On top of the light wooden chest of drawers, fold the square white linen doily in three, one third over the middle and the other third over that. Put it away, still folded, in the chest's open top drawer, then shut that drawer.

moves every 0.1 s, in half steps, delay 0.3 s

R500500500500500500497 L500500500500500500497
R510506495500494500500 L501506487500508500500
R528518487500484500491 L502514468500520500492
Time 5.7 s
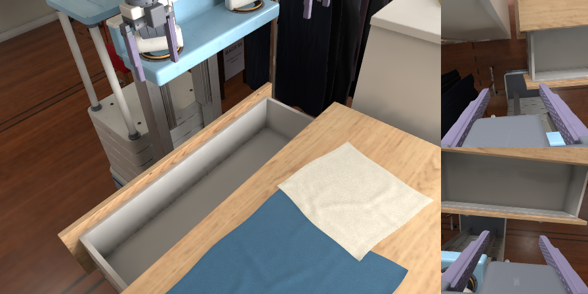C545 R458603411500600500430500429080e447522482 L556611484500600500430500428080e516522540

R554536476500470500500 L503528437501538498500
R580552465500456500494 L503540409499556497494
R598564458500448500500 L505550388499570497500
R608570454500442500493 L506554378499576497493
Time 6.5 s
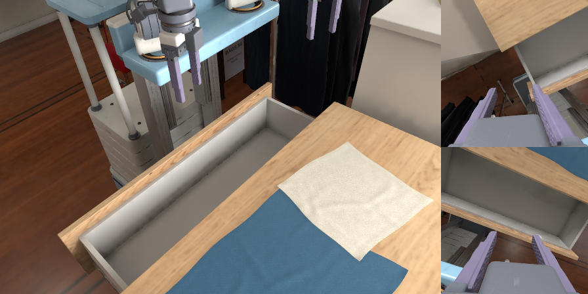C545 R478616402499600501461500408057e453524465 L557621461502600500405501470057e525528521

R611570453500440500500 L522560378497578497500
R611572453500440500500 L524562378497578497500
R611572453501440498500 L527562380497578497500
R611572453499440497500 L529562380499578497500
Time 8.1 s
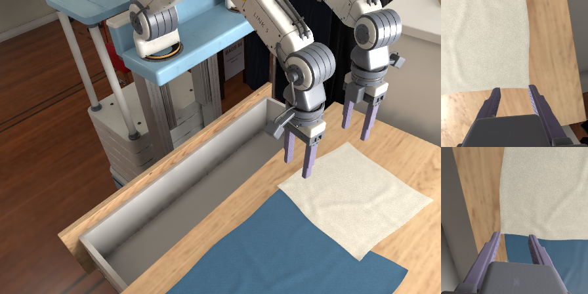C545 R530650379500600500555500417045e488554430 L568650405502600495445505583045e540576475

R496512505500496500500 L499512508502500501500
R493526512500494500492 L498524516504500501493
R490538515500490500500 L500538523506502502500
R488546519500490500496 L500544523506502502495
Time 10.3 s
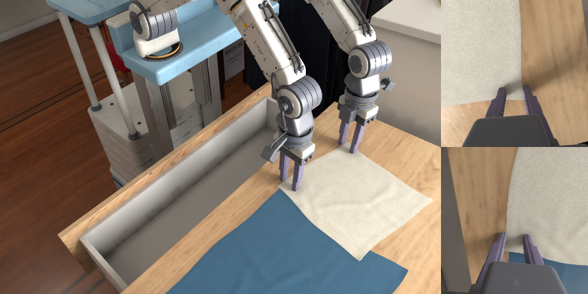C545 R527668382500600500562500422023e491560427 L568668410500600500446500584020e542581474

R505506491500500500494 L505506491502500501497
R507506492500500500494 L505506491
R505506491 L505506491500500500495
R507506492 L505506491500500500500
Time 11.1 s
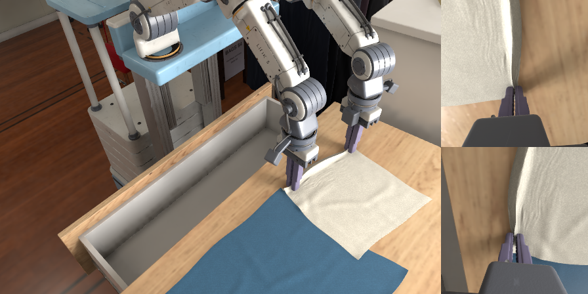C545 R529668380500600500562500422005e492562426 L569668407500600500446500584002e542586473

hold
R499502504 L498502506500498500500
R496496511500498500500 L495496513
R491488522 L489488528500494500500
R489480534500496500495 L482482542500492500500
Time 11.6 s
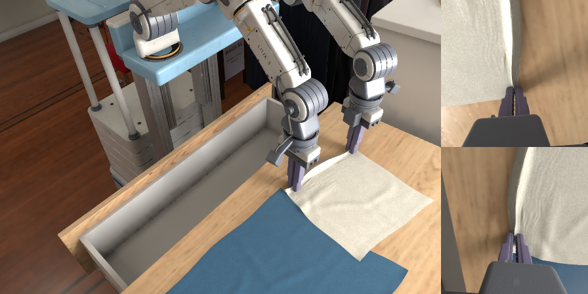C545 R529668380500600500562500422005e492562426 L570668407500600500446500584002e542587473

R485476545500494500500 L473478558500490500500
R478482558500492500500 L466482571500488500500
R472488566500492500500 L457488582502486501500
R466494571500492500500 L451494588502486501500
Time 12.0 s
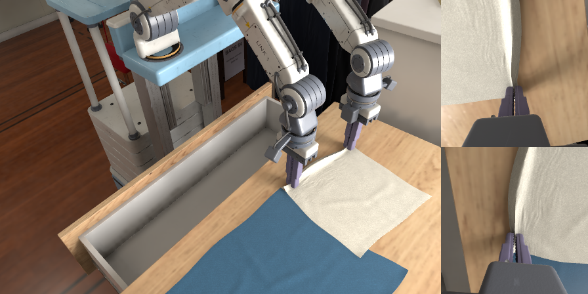C545 R528666383500600500563500423002e490557429 L568666411500600500443500582002e541575476

R464496570500492500500 L446498590502486501500
R461498568502492501500 L442498589500486500500
R460496564502492501500 L442496583500486500500
R458494559502494501500 L443494576502486501500
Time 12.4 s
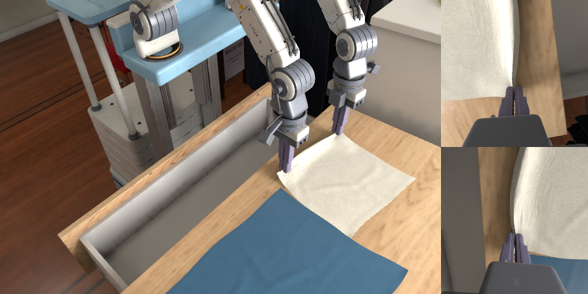C545 R524664394500600500567500426002e488550435 L562664424500600500438500578002e537560483

R459488551500494500500 L445490564502488501500
R463484541500494500500 L452484552502488501500
R475474527502496501500 L468474533502492501500
R490468509503498503500 L489466513504496501500
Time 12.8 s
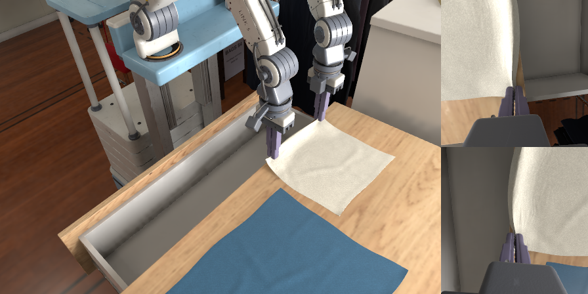C545 R518664404500600500570500428002e485543440 L553664438500600500432500573002e533550490

R514464486506500507500 L513464488507500503500
R534466468510500508500 L534466468511500504500
R547476456513500511500 L547476456516500508500
R550488453516500515500 L552488454520500510500
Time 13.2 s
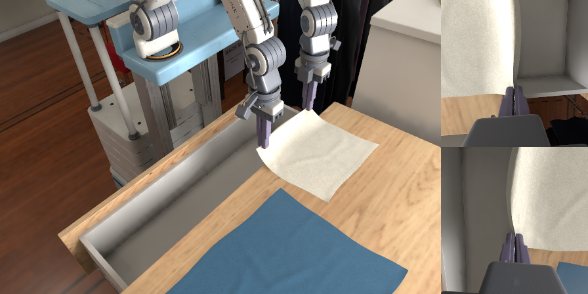C545 R514659408499600501571501430002e482540443 L548659443500600501429499570002e530545493

R550504455519500518500 L550504455524500511500
R549516457520498521500 L547518456527500513500
R543532461522498521500 L544532459527500513500
R539540466522500521500 L540540464527498513500
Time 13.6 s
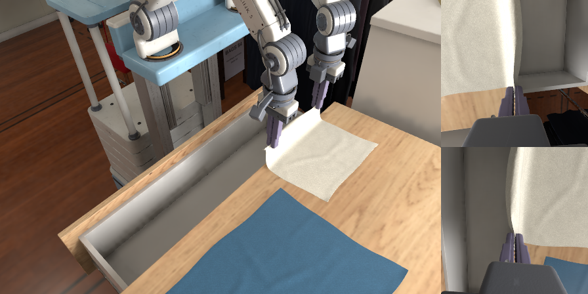C545 R521656401493599508571511430002e488548437 L555656436496599510429490570002e536555486

R530542473519500518500 L530540473522500511500
R521534480514500514500 L520534482516500508500
R511522489 L510522491511500504500
hold
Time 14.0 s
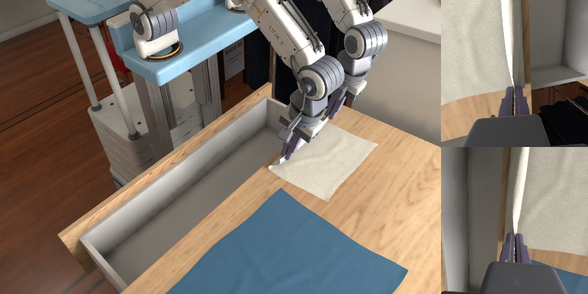C545 R528660395481596521569528433002e497566428 L562660429489596526430474567002e542577476

hold
L500500500500500500500
hold
hold
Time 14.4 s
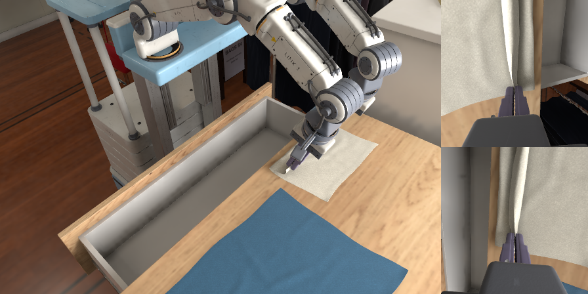C545 R530664393476594525567534435002e499573426 L564664428486594532431468565002e544588473

hold
R505500498495500496510 L504500495494500498510
R509500493491500490522 L509500493487500495522
R509500488481500482500 L513500490476500489500
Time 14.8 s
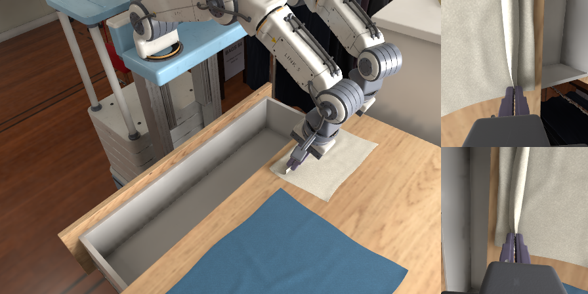C545 R530664393476594525568534435002e499573426 L564664428486594532431468565002e544588473

R508502484473500475506 L513502490465500484506
R509508478467500468500 L517508485459500480500
R515512472466500465500 L521512480457500479500
R520512469466500465500 L527512474457500479500
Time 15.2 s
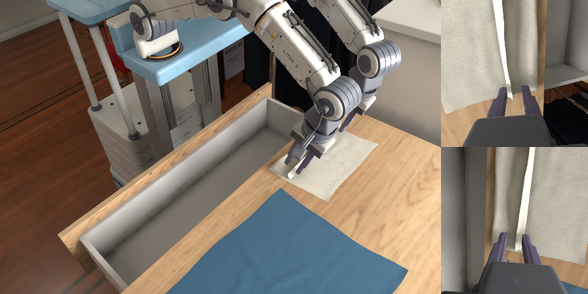C545 R531664392482597519569526433030e497567428 L565665426489596524430476567030e543578476

R527506468469500469500 L531506471460500480500
R529498470475500475500 L531498471467500485500
R531492469482500485500 L531490471478500489500
R532480472493500495500 L531480471493500497500
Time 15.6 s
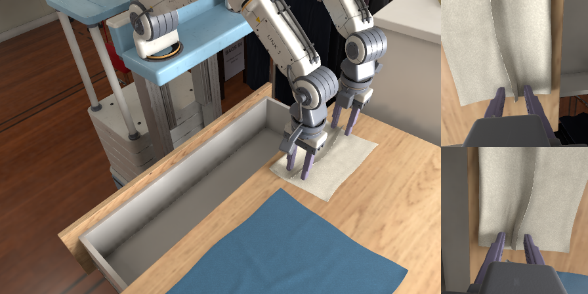C545 R533666387500600500572500430030e493558431 L568666423500600500429500570030e542565481

R534470474503500503497 L531470471506500502497
R534462474510500508500 L531462469512500507500
R534458474513500511500 L531458471516500508500
R530458477513500511500 L528460472514500508500
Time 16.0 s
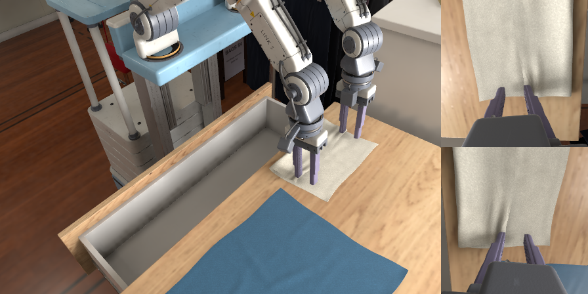C545 R538665382508599491571488431030e493558431 L573664418505599489429512569030e543565482

R526464482511500511500 L524464477513500505500
R518476488 L514476486509500504500
hold
hold
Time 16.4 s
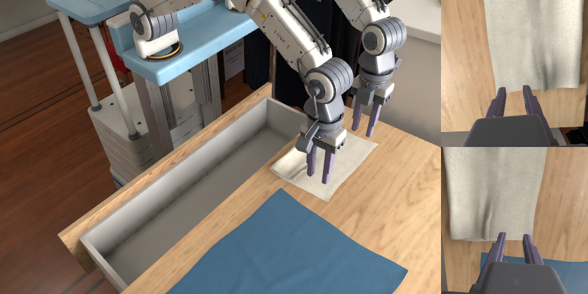C545 R544658378502600498572497430027e496565428 L578658413501600497429503570027e546576478

hold
hold
R504516491 L510516495
R508532484 L518532492
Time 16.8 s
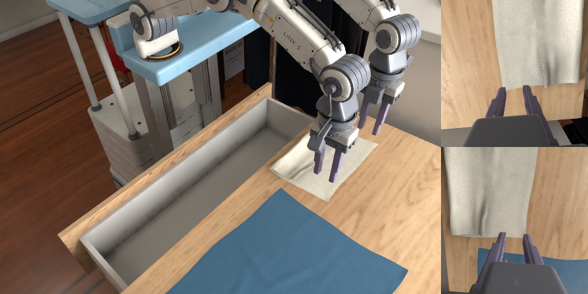C545 R545656377500600500572500430027e497567428 L579656412500600500429500570027e547580477

R509550482 L520550493
R507554488 L513556494
R502550494500500500500 L504550500
R501544498 L503544499
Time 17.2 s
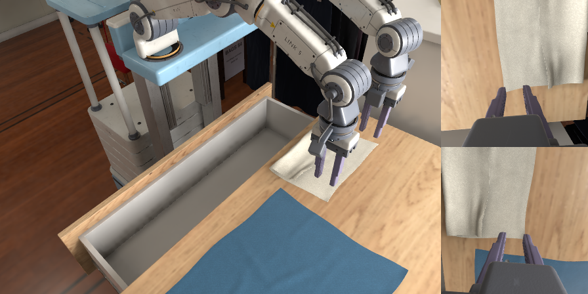C545 R546660375500600500572500430027e499571426 L581660411500600500429500570027e548586476

R500534500 L500532500
R500522500500500500494 L500522500500500500493
R497512503 L497510501
R494506504500500500490 L494506504500500500490
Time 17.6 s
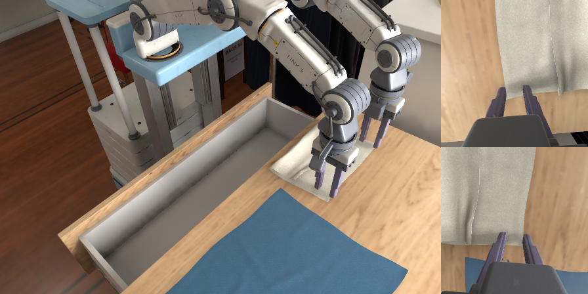C545 R546667374500600500572500430027e500576424 L582667411500600500429500570027e549591475

R493506508500500500490 L493506508500500500490
R491506507500500500494 L490506509500500500497
R490506509500500500497 L490506509
R490506509502500501495 L490508509502500501495
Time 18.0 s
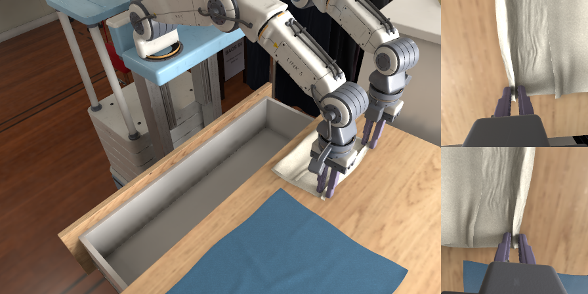C545 R546668375500600500572500430011e500576424 L582668411500600500429500570010e548589475

R490506509 L490508509
R491506507 L490508509
hold
R494506504
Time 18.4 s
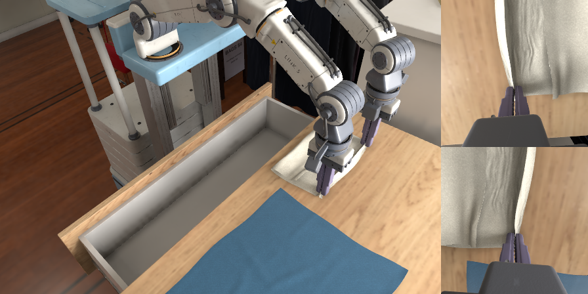C545 R545668376500600500572500430002e499574425 L580668412501600500429501570002e548585476

hold
R497506503
hold
hold
R497496503500500500500 L497496503500500500500
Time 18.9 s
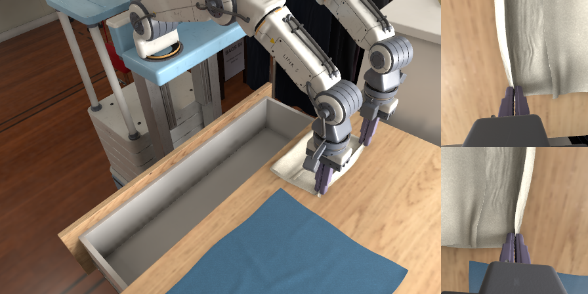C545 R544668377500600500572500430002e499573425 L580668413501600500429500570002e548584476

R496484505 L494486504
R492466510496500499500 L491468507496500499500
R487448512495500496500 L486450509493500497500
R479444520492500493500 L478444517489500496500
R471448525489500489500 L469448524488500493500
R464456531488500487500 L462456532484500492500
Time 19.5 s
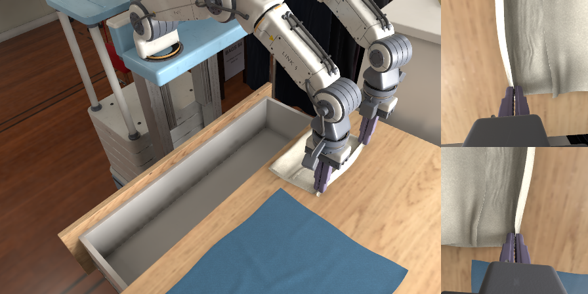C545 R543665377501600499572499430002e497568427 L579665414501600499429501570002e546578477

R456464537486500486500 L456464537482500491500
R453478540484500485500 L454478540479500492500
R450490541484500485500 L451490543479500492500
R451506543482500485500 L450506545479500492500
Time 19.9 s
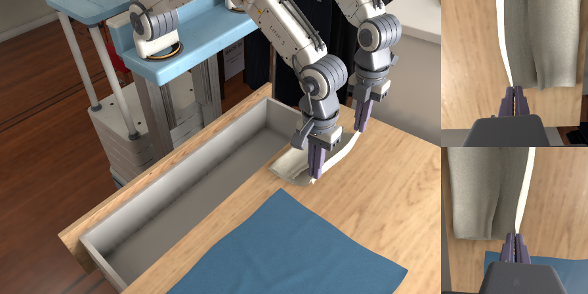C545 R539657382507600493571490431002e491554433 L574657418505600491429509569002e541560484

R452518541482500485500 L451518543480500490500
R457530539484500485500 L457530539481500493500
R462538532487502489500 L464538533483500494500
R471538525491502490500 L471538525487500495500
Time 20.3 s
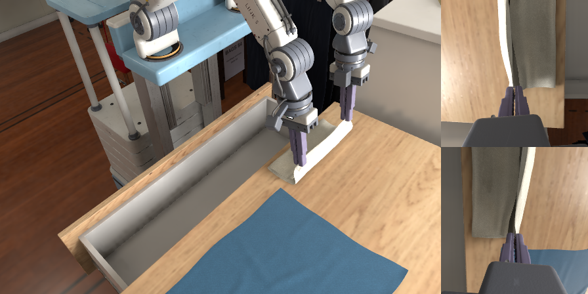C545 R531656388515597484570478432002e484543440 L567656424509597479429521568002e536548492

R478534517492500493500 L478534519491500496500
R487522510 L487522512
L493512506496502499500
hold
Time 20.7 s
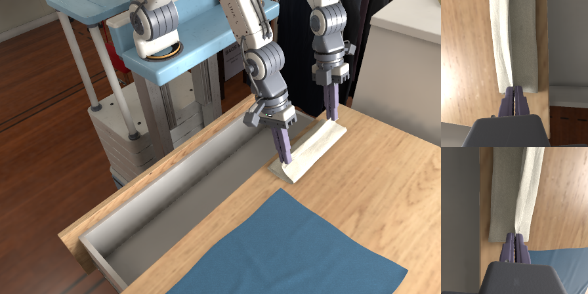C545 R526661394521595476568468434002e483542441 L561661430513595471430530565002e534546494

R499500502
hold
hold
R496502505503500503510 L496502505506500502510
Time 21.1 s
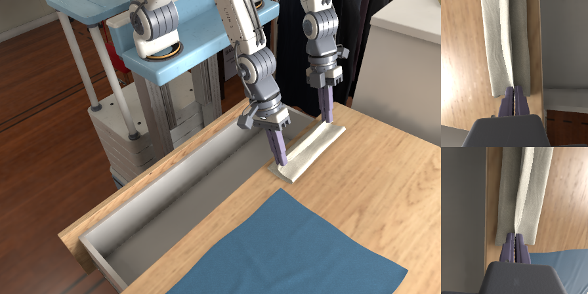C545 R524663395523594475568466435002e483542441 L560663431513594468431532565002e534546493

R493506508510500508522 L493504508513500505522
R487508510519500518500 L489506511524500511500
R487506510527500525506 L487506512535498516506
R482508514533500532500 L483508515540500518500
R476508518535500533500 L477508521544500519500
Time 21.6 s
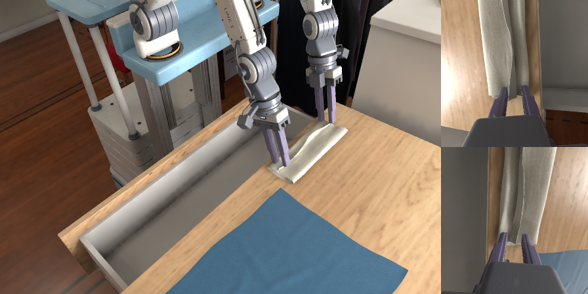C545 R524664396520595478569470434024e483543440 L559664432512595472431528566024e534547493

R469506524535500533500 L473506526544500519500
R468502528532500529500 L469502529540500518500
R467498530526500523500 L469498531532500512500
R469492529518504515500 L469492529521496508500
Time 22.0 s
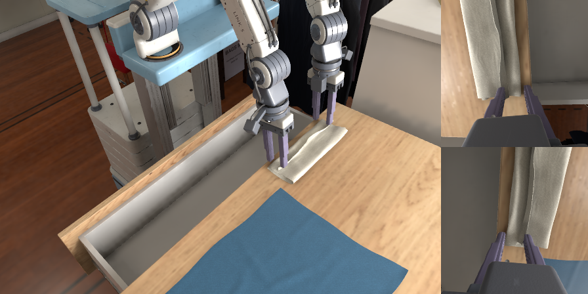C545 R521665398504600495572494430030e486547437 L556665434503600494429506570030e535552488

R476476523509520505500 L475476525507480503500
R483458515501540496500 L483460517496460500500
R491450507497562490500 L492450510486438497500
R496450500497578486500 L499450502481424495500
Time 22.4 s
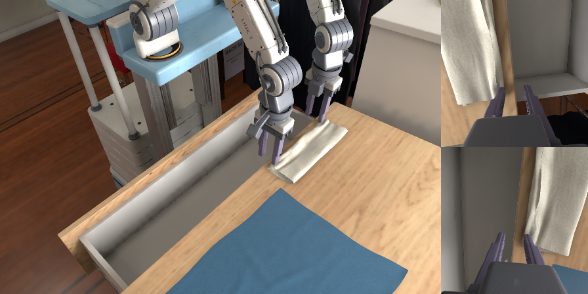C545 R516665403492599509571512430030e486548436 L551665439496599511428489569030e534554486

R505460493495586485500 L507458494477416493500
R510466487495588485500 L511466489477412493500
R516476481495588485500 L519476484477412493500
R520484476496588483500 L525484480477412493500
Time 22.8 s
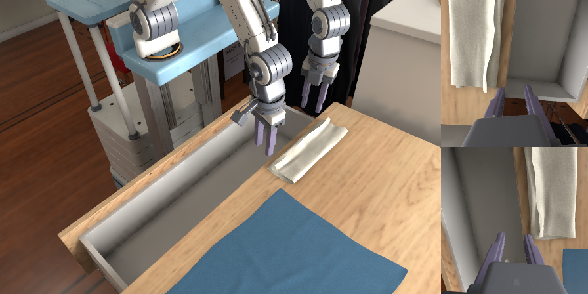C545 R514657404501600509544508410030e480541439 L550657441495600502409495542030e532546493

R524492471494588483500 L529492475477412493500
R528498466493588484500 L532500472477412493500
R530504462493588484500 L536504469477412493500
R532506461495586485500 L539506466477414493500
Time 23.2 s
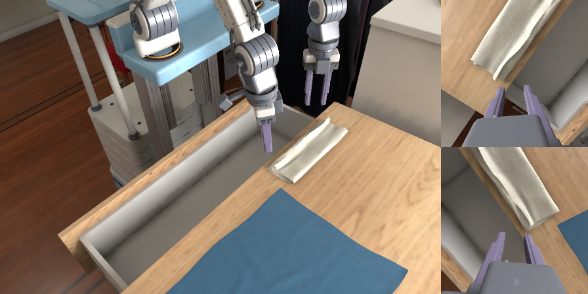C545 R517653401513599503496503400030e477539441 L553653438501599488400501494030e531542497

R529508464495578485500 L536508469479422494500
R527508470496564488500 L530508473482436495500
R519506479497542490500 L519506484488458498500
L510502491
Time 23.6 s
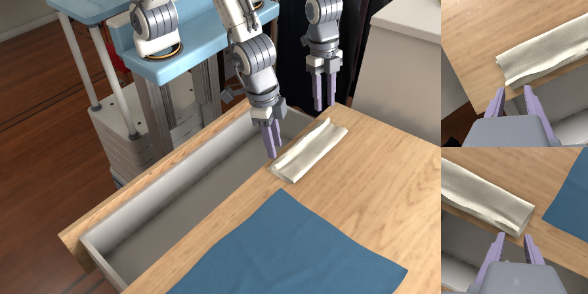C545 R521654395519598491449502414030e478539441 L559654433513597479415500447030e531543496

hold
R500500500500502500500
hold
hold
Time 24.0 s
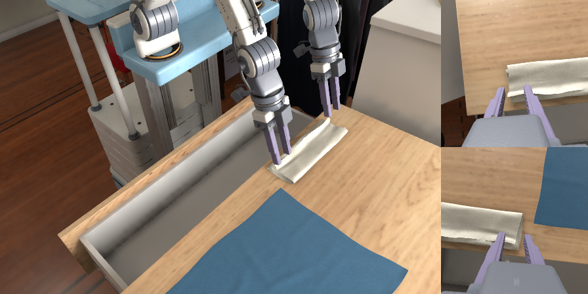C545 R524655391521597485431504428030e479540441 L562655430520595477430497429030e531544495

hold
R502510494 L505512498
R506522490 L509522493
R508534486 L513536490
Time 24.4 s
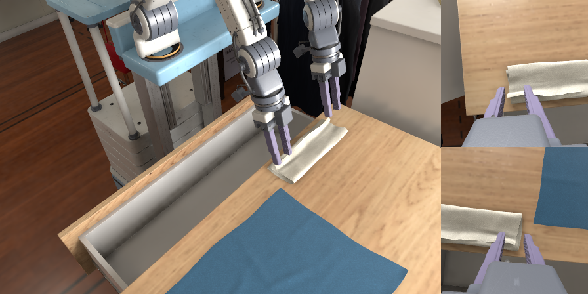C545 R524655391521597485430504429030e479540441 L562655430520595477430497429030e531544495

R507542488 L512542492
R503542493 L507542494
R501540498 L503540499
R500536500 L500536500
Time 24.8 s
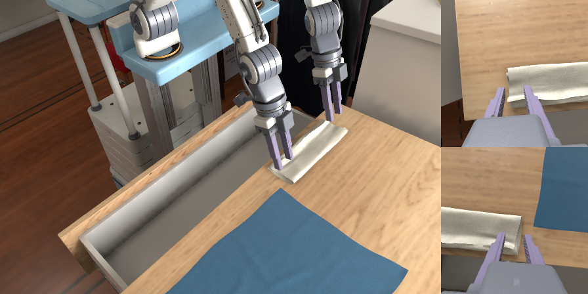C545 R525660389521597485430504428030e481543438 L563659429520595477430497429030e532547492

R499530502 L500530500
R500524500 L500524500
R500518500500500500493 L500518500500498500493
R503510503 L497510497
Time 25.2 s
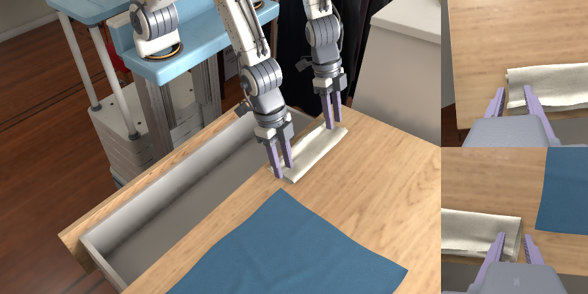C545 R525666389521597485430504429030e483547435 L564666428520595477430497429030e534550489

R504504506500500500492 L495506496500500500487
R507504509 L493506495
R507504509500500500492 L493506495503500499492
R507504509 L492506493503500499493
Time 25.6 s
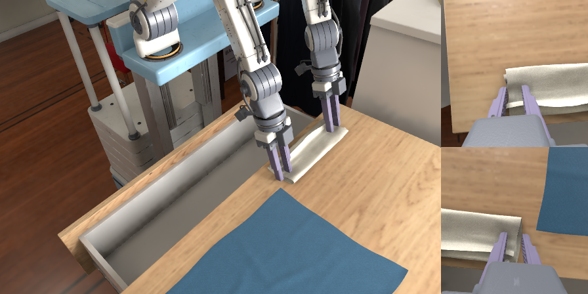C545 R525668389521596484430504429016e484548434 L563667428520595476430497429015e534551488

R507504509 L491506495502500501495
R507504509 L492506493500500500500
R507504509 L492506493
R505504508 L493506495
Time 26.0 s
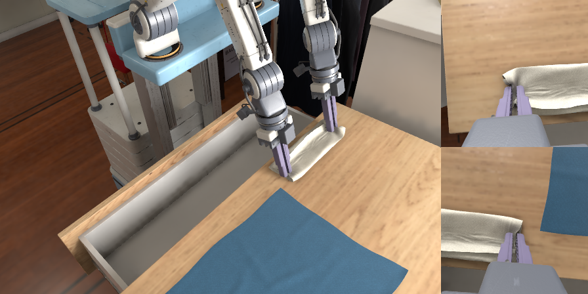C545 R527667391521596484430504429006e485547435 L562667427521595477430498429003e533552487

hold
hold
hold
hold
